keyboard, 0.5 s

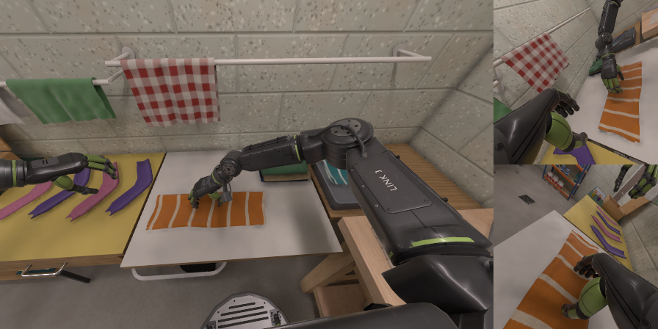R -143 544 332, 0 100 0, -100 0 -5, 69, tips 15 5 124, 21 89 125, 4 89 125, -13 90 122, -28 91 108. L -412 376 299, 23 94 24, -67 33 -67, 45, tips 15 -17 124, 21 -77 126, 4 -77 126, -13 -78 121, -28 -80 110. Base. Head -8 45. Camera 588, 0 71 71, 100 0 0

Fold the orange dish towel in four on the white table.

R> d1 f9 w1
